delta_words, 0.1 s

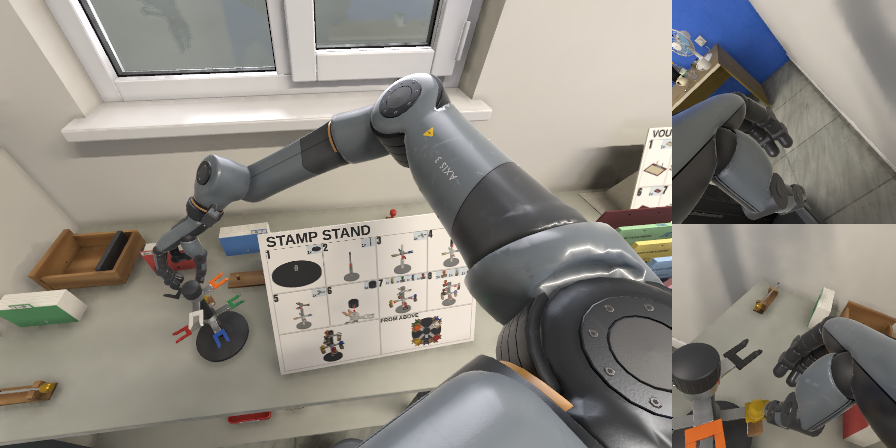R -299 481 317, 5 93 -36, -99 0 -13, 26, tips 17 25 124, 25 68 125, 6 68 125, -13 40 66. L -549 363 -16, 0 100 0, -8 0 100, 42, tips 16 -18 123, 26 -76 124, 6 -76 124, -13 -40 67. Base. Camera 626, 0 72 70, 100 0 0

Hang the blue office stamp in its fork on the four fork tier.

R left 4 up 9 away 6 tipaway 1 ccw 1 close 1t500500500i500500500m500500500r500500500 L right 0 close 1t500500500i500499500m500500500r500500500 B500500500
